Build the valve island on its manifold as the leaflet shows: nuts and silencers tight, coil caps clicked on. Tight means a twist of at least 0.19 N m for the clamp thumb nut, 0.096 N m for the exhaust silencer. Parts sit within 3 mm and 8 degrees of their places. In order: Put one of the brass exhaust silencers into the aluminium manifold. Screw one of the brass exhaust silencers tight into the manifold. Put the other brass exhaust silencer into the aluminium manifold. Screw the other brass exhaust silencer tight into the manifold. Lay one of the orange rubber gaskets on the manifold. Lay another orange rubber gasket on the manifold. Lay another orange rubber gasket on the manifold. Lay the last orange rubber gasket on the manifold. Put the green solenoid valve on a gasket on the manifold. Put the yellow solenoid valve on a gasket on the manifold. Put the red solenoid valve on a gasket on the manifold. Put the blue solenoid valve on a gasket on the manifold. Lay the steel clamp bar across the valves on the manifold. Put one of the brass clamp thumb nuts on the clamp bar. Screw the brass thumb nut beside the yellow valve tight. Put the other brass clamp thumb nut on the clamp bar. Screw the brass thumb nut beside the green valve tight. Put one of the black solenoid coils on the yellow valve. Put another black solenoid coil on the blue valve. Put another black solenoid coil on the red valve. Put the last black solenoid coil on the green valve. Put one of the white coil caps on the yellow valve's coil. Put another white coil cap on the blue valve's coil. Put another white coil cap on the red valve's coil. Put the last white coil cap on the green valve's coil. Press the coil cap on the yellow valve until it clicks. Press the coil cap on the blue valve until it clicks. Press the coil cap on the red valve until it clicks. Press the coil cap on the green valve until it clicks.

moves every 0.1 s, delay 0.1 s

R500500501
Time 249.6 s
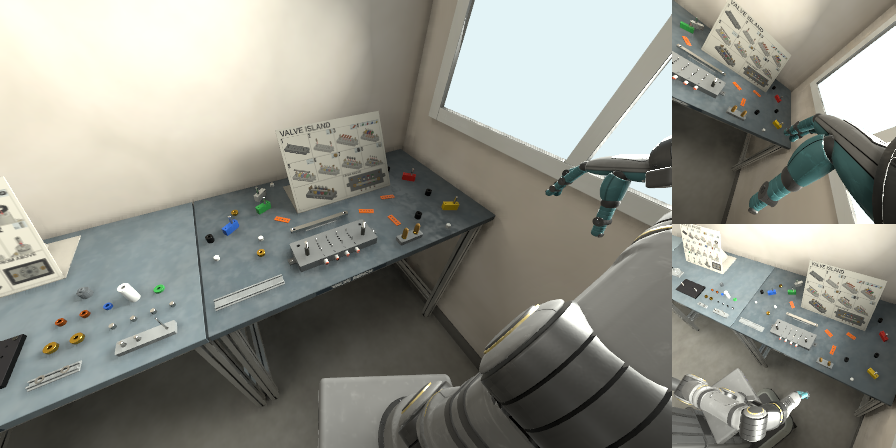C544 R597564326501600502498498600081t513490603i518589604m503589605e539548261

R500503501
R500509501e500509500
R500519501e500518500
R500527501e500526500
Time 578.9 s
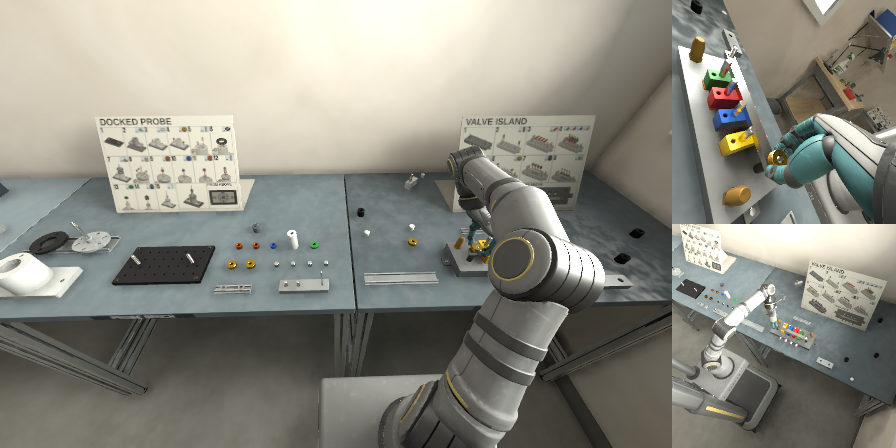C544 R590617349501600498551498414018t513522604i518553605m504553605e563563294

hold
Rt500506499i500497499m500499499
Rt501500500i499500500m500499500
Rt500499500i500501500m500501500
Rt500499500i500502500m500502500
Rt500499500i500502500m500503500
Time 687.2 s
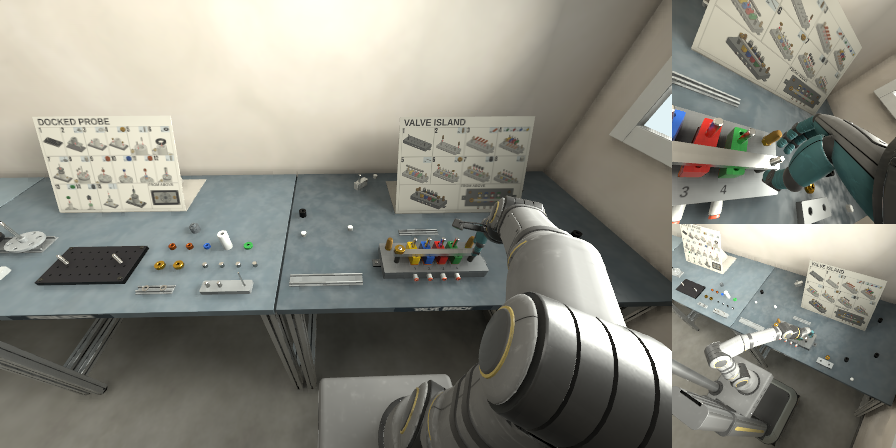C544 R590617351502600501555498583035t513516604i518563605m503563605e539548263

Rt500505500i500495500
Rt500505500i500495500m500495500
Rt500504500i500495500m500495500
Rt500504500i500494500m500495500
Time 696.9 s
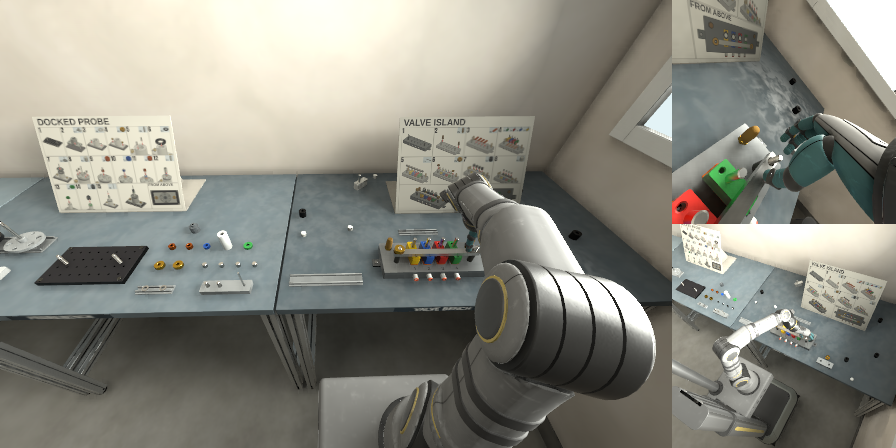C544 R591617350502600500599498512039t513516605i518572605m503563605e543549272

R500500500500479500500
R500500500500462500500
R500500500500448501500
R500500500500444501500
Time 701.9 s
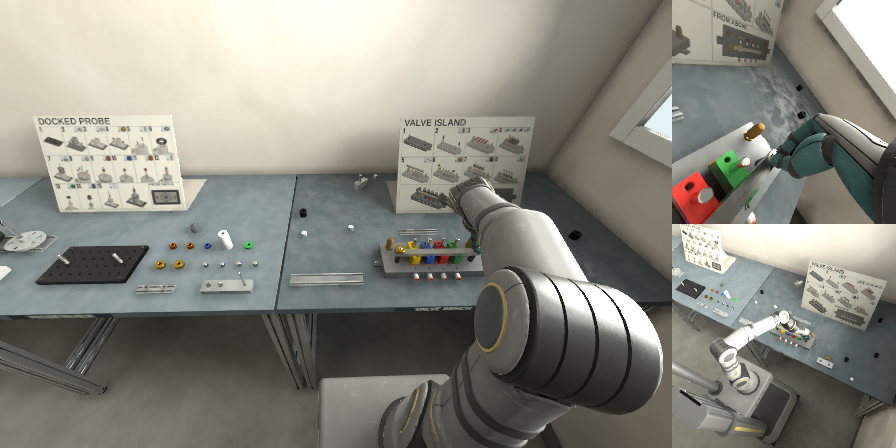C544 R590617350502600500598498522000t508537603i517532598m503544604e542548270

Rt505483502i501532508m501512500
Ri501533505
Ri500510501
Ri500499500
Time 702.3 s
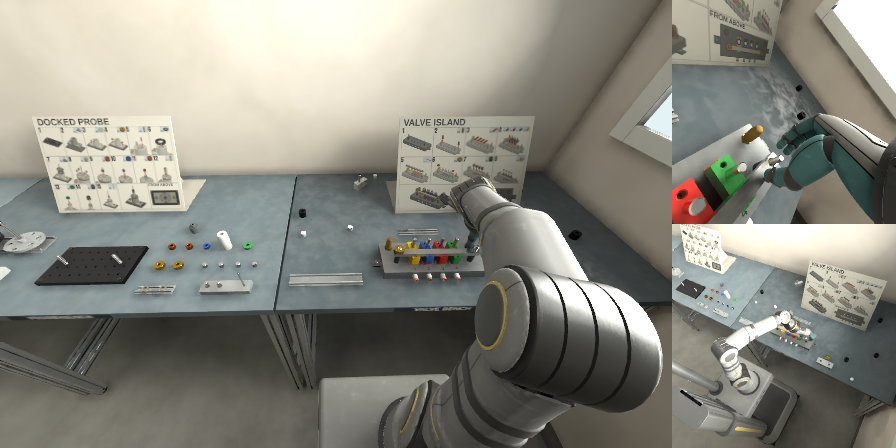C544 R591618350502600500598498522034t512517605i518564605m504562605e542549270

hold
R500500500500494500500
R500500500500477500500i500498500
R500500499500460500500
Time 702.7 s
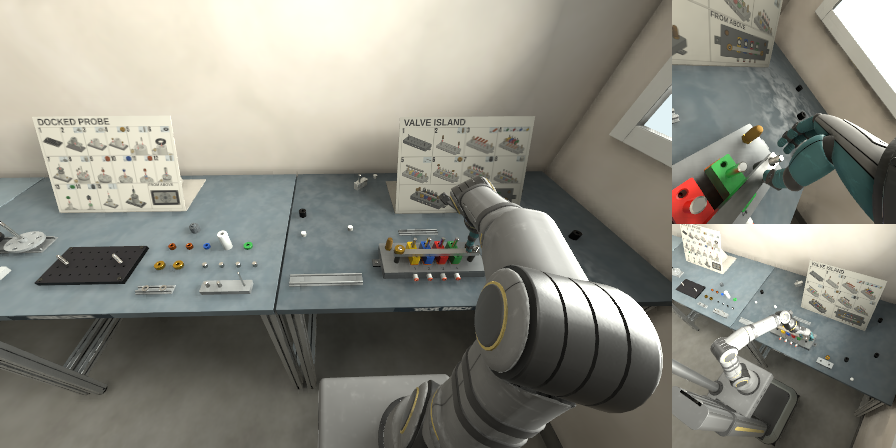C544 R591618350502600500597498523035t513516605i518564605m504563605e541548270

R500500500500451501500
R501499500500449500500
R501499501501450500500
R501499501501451500500
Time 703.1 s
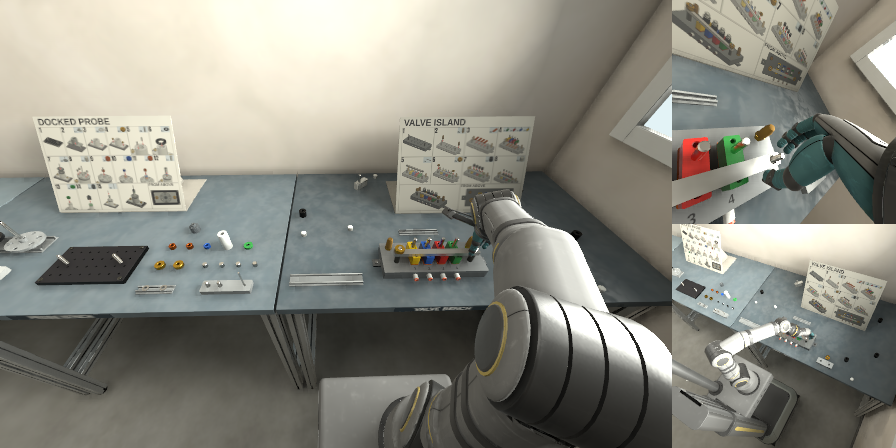C544 R590618351501600500575499566035t513516605i518563605m504563605e539548264

R501499501501460500500
R501499502501474500500
R501499502
hold
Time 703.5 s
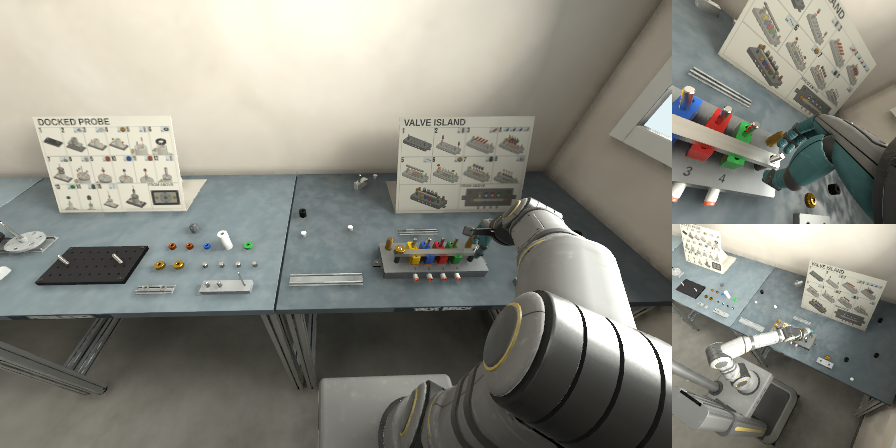C544 R590618351501600501536499593035t513516605i518563605m504563605e540548263

Rt500505500i500495500m500496500
R500500500500500500500
Rt500506500i500495500m500496500
Rt500505500i500495500m500496500
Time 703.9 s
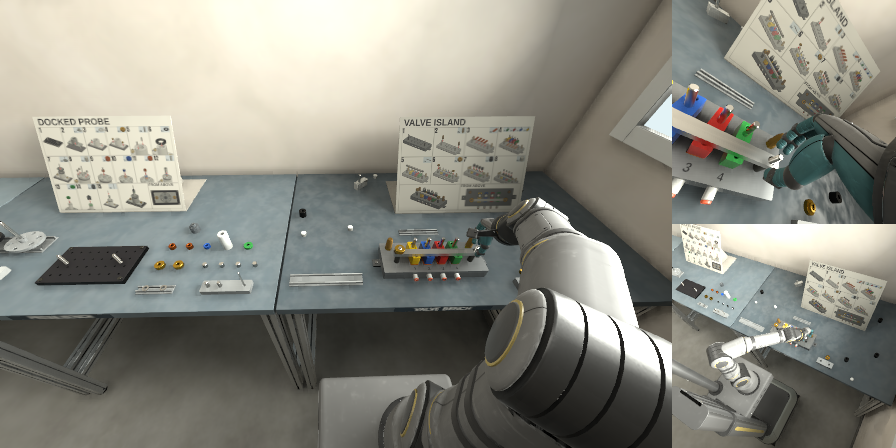C544 R590617351501600501533498594029t513519605i518560605m504561605e541548264

Rt500505500i500495500m500496500
Rt500505500i500495500m500496500
Rt500505500i500495500m500496500
Rt500505500i500495500m500496500
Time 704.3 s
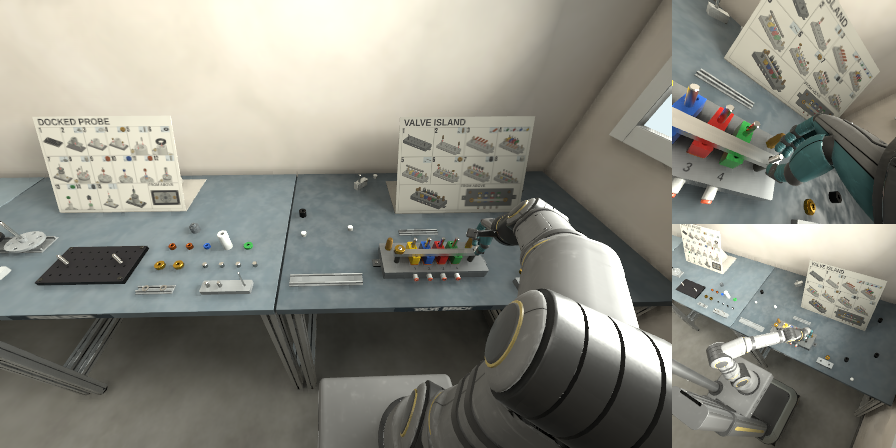C544 R590617351501600502533498594018t513525605i518554605m504556605e541548263

Rt500505500i500495500m500496500
Rt500505500i500494500m500496500
Rt500505500i500494500m500496500
Rt500501500i500494500m500496501
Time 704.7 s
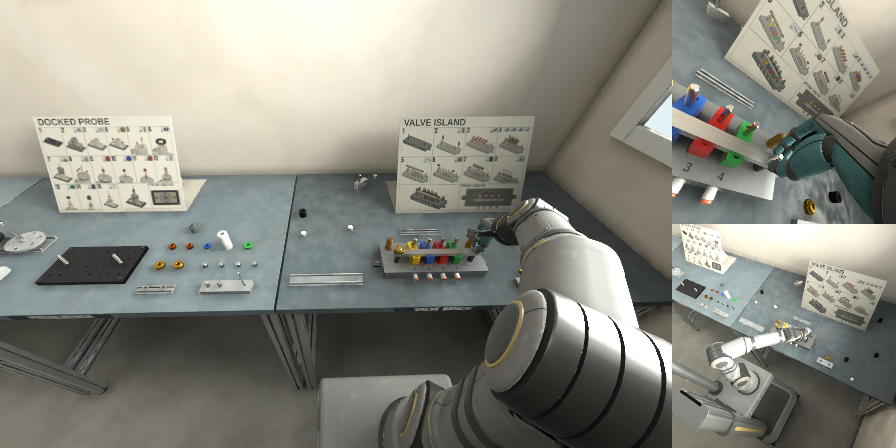C544 R590617351501600502533498594008t513530605i518548606m504551605e541548263

Ri500499499m500496500
Rm500495500
R500501501500505500500m500494500
R500500500500515500500t500503499i500498499m500499500
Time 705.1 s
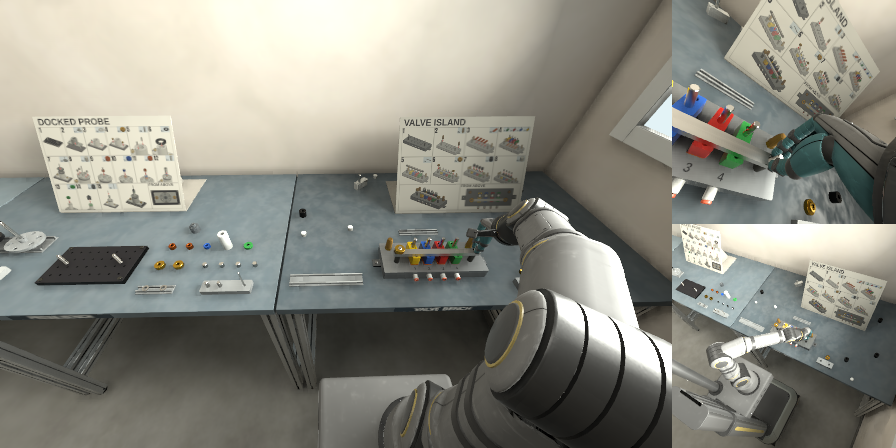C544 R590617351501600502533498594004t513530605i518546606m504547605e541548263

R500500500500523500500t501514495i499490497m500498498
R500499501500528500500t502521492i499486495m500497497
R501499501500528500500
R501499501500527500500t503520491i498485493m500497498
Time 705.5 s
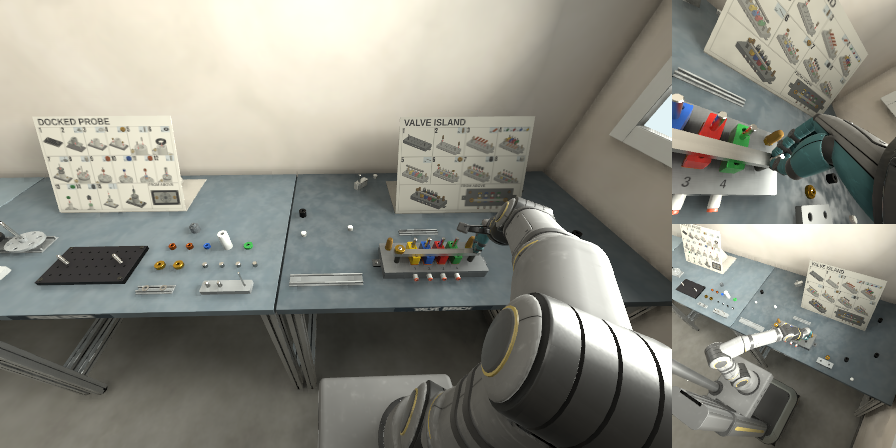C544 R590618351501600501552499585000t512533604i518545605m504543604e539548263

R502499501500525499500t504524489i498485493m500496498
R503499501501522499500t505526486i497488493m500495497
R503498502501520499500t505528484i497490494m500495497
R505498501501519500500t507530481i498487491m500495497
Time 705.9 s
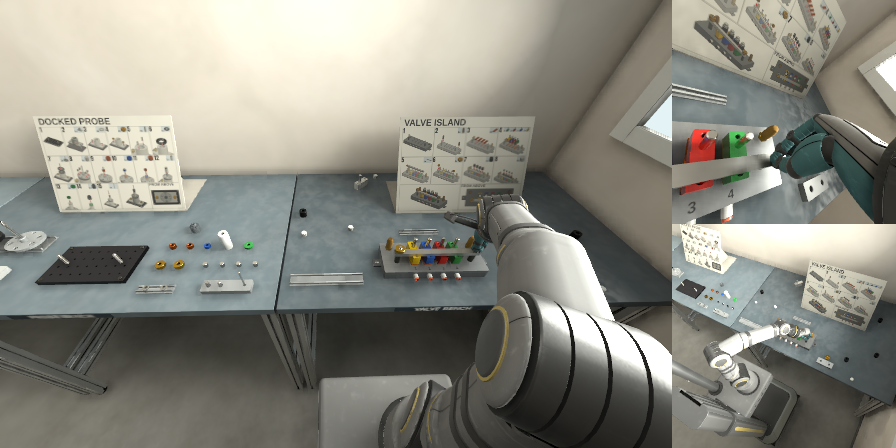C544 R590618351502600500574498567000t510536603i517536602m504540602e539548264

R505498501500519500500t509532479i498485490m501494496
R505498501500519500500t509532479
R505499501500518500500t509532479m501493496
R505500502500518500500
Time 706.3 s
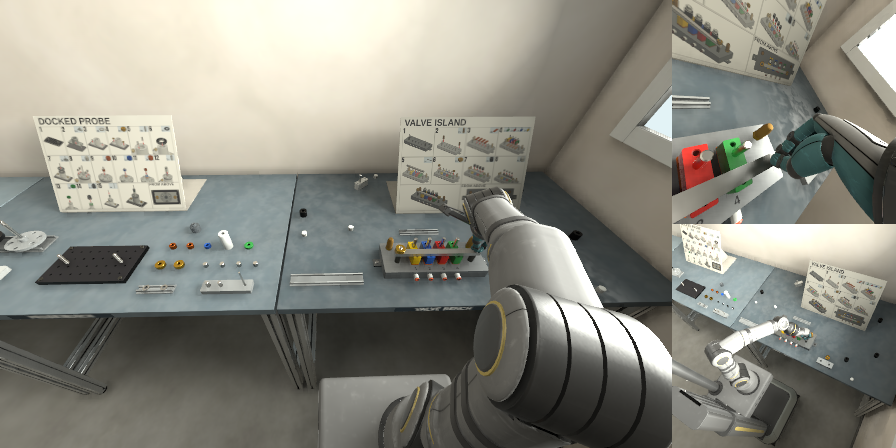C544 R590618350502600500587498549000t510537603i517532600m505541603e540548266

R505500503500515500500i499489493
hold
Ri499490493
hold
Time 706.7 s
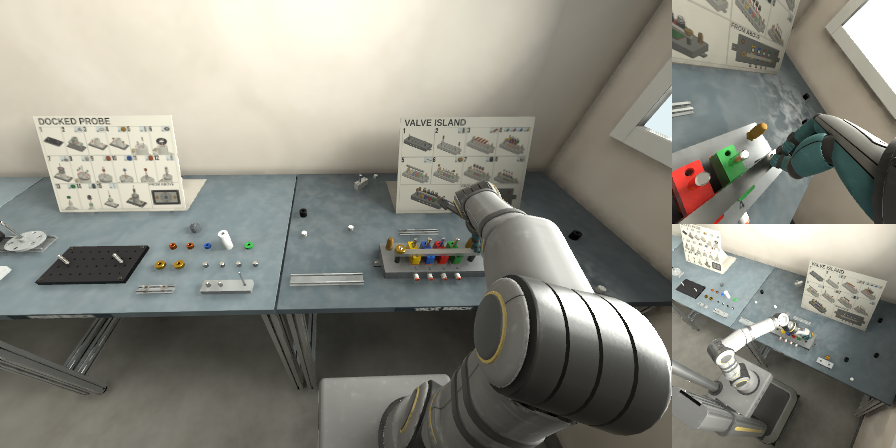C544 R590617350503600500594498533000t509537603i516531600m505542603e541548268

hold
Rt509532480
Rt507521489i500499499m499497498
Rt504498499i501515504m499509501
Rt504481502i502530506m499515501
Rt504479502i501531506m499518502
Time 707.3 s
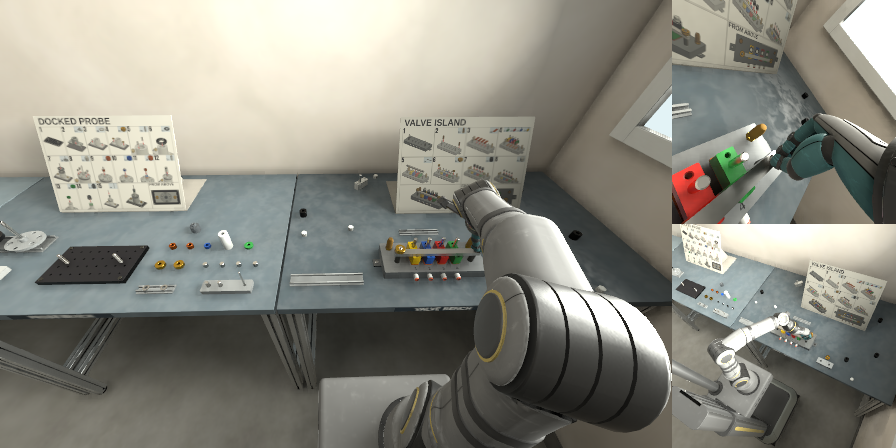C544 R590617351503600500595497532000t508534602i517533598m504549604e541548268

R504503500t505483502i501534506m499514501
Ri501536506
Ri500512501m500503500
Ri500499500
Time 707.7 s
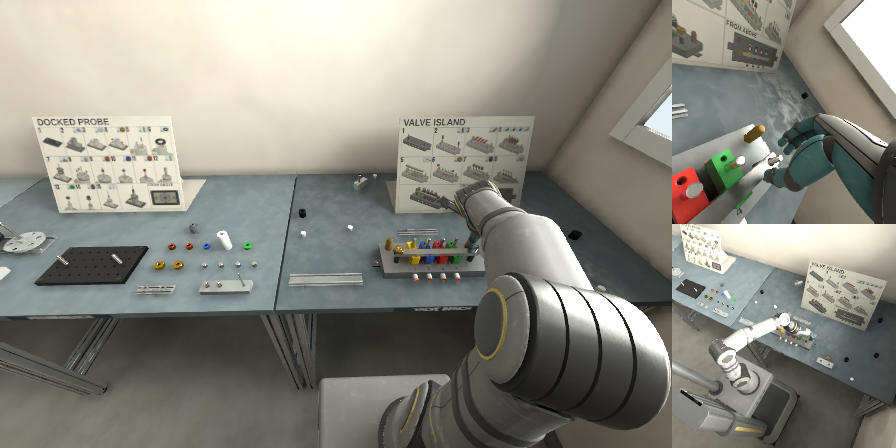C544 R591617350502600500595498532036t512517604i518568605m503562605e540548268

Ri500493500
Ri500494500
hold
hold
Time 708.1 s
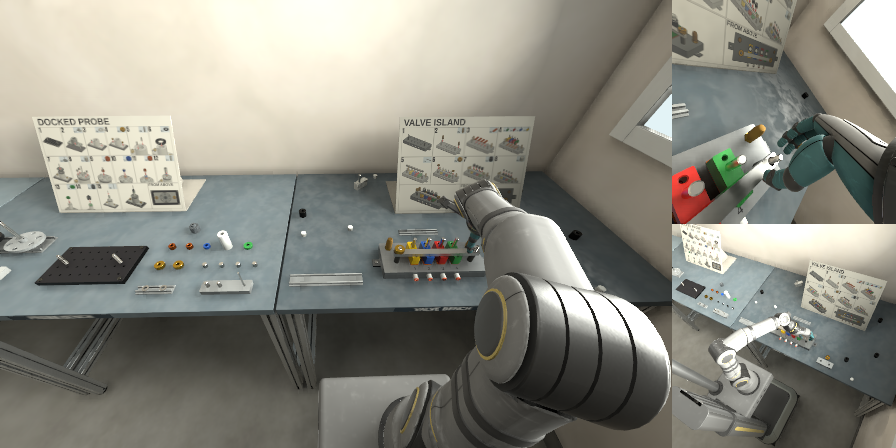C544 R591617350502600500595498532034t513516604i518563605m503563605e541548268

R502493500500501500500
R504486501
R507483501500502500500
R508484501
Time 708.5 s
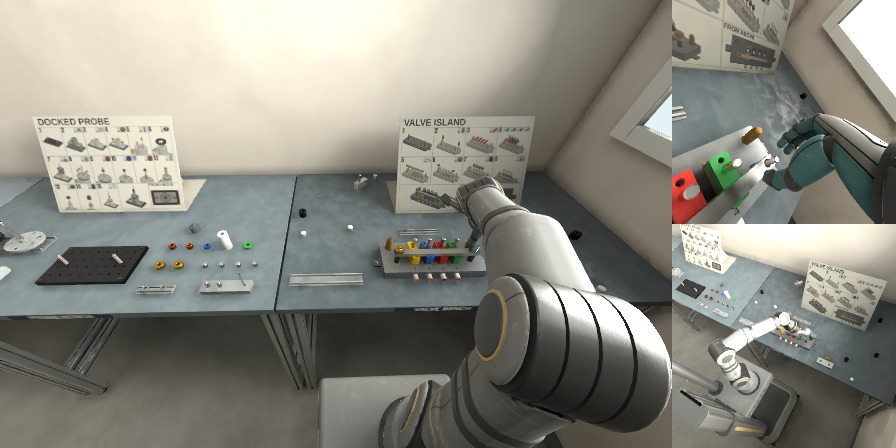C544 R591615350502600500595498531034t513516604i518563605m503563605e540548268

R506490501
R503495501500501500500
hold
hold
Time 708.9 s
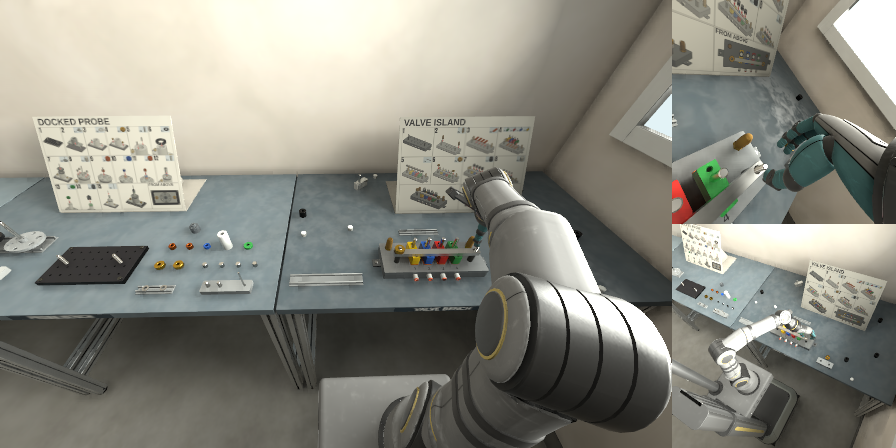C544 R593612351502600500595498530034t513516604i518563605m503563605e541548268

hold
Rt500499500i500501500m500499500
Rt500493501i499508501m500492497
Rt500484501i497517501m501480483
Rt500477500i496520500m501475466
Rt500479498i496519497m501482465
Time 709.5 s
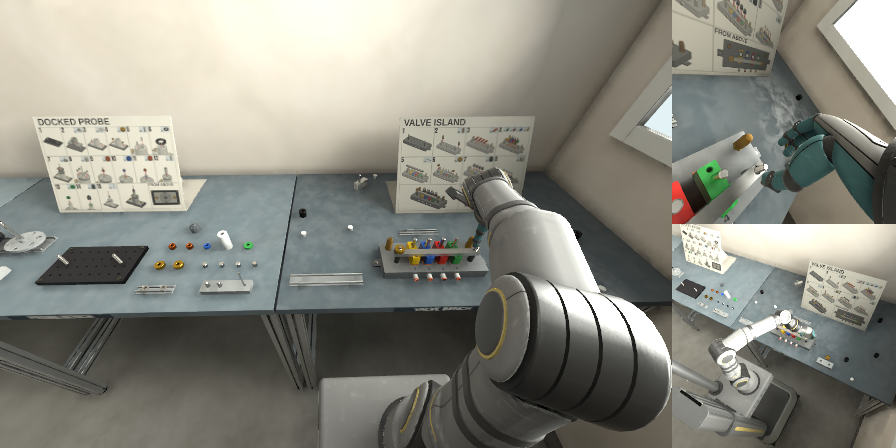C544 R593612351502600500595498530039t512511605i517570606m504554600e541548268

Ri498511497m500493478
Rm501498491
Rm501500495
hold
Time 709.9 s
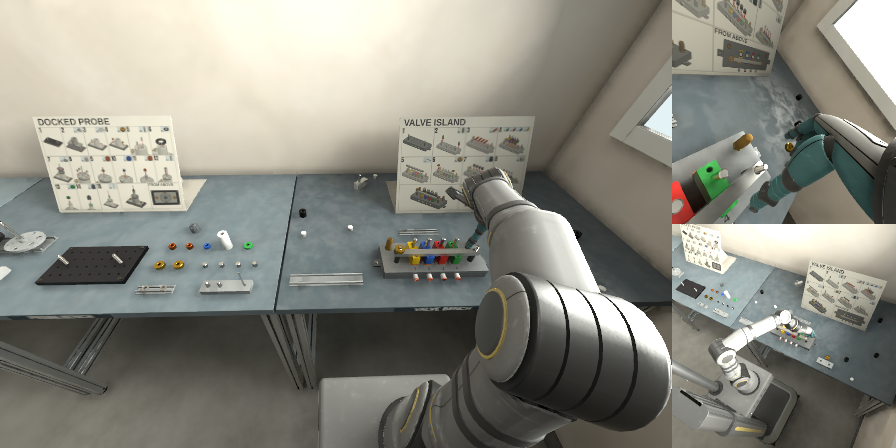C544 R593612351502600500595498530058t512490604i513586605m505536567e541548268

Rm500501497
hold
hold
R515496502500504500500t500502501i499497500
R530493503500508500500t500508501i499492500
